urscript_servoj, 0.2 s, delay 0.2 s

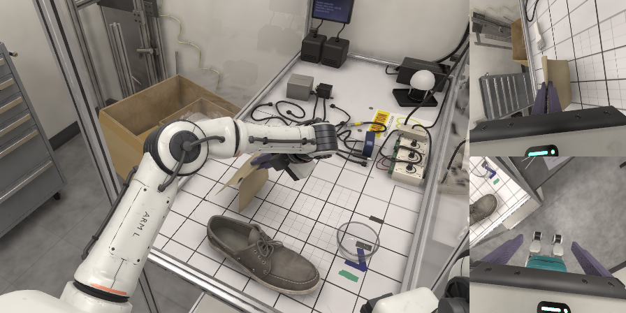R joints 130 -1 -79 62 -56 115 -105, 371 36 337, 0 0 -100, 0 -100 0, 128. L joints -48 137 15 65 96 -87 40, 446 661 123, -28 64 -72, 52 -53 -67, 4. Torso joints 280. Camera 214 -6 770, 19 73 -66, 96 -27 -2
servoj([2.2722, -0.0115, -1.3756, 1.0854, -0.9798, 2.0095, -1.8389]) # right
rq_move(0) # right
servoj([-0.8346, 2.3979, 0.2563, 1.1342, 1.6803, -1.5161, 0.7054]) # left
rq_move(247) # left
set_torso([0.280])

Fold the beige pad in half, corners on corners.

servoj([2.2702, -0.0081, -1.3758, 1.0900, -0.9796, 2.0078, -1.8375]) # right
servoj([-1.0193, 2.4410, 0.4086, 1.0658, 1.6963, -1.4896, 0.7902]) # left
rq_move(255) # left
